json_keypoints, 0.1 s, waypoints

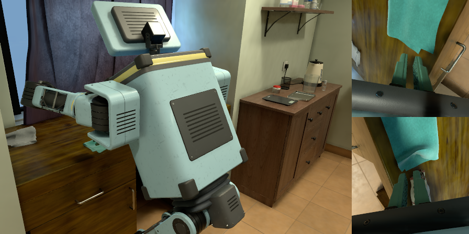R 411 -124 818, 61 1 -80, 80 0 61, 12. L 417 96 821, 60 14 -79, -80 0 -60, 12. Base. Camera -637 696 1399, 63 -69 -36, -72 -69 4
{"right": {"points": [338.3, -124.6, 913.9, 398.3, -124.0, 808.8, 423.6, -123.9, 828.1]}, "left": {"points": [345.6, 79.2, 915.4, 404.4, 96.4, 811.0, 429.8, 96.6, 830.2]}, "base": [0.0, 0.0, 0.000]}

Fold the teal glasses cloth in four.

{"right": {"points": [343.0, -121.8, 931.9, 397.0, -121.5, 823.6, 423.4, -121.3, 841.4]}, "left": {"points": [346.8, 81.8, 933.8, 400.2, 99.0, 826.5, 426.6, 99.1, 844.4]}, "base": [0.5, -0.3, 0.000]}
